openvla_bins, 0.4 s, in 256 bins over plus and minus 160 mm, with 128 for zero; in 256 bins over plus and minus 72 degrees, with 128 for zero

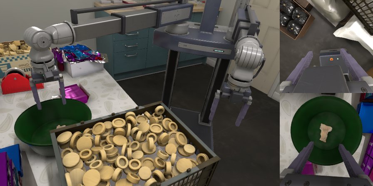R -321 38 724, -6 84 54, -89 19 -41, 72. L 303 95 710, -6 84 54, -96 -20 19, 80. Camera 605, 7 -84 -54

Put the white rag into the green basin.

done
